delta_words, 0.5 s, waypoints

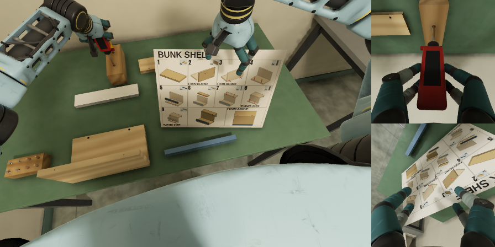R 113 323 354, 12 98 17, -81 0 59, 80, tips 19 -48 131, 19 48 131, -19 48 131, -19 -48 131. L -321 404 563, -15 74 66, -98 -1 -22, 34, tips 19 24 130, 19 -26 131, -19 -26 131, -19 25 131. Base. Head -17 64. Camera 627, 0 90 44, 100 0 0

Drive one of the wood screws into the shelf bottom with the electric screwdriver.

R right 0t500499500i500500500m500500500r500499500 L left 1 up 53 near 1 tipaway 0 close 15t500464481i500551463m500551463r500450464 B500500500
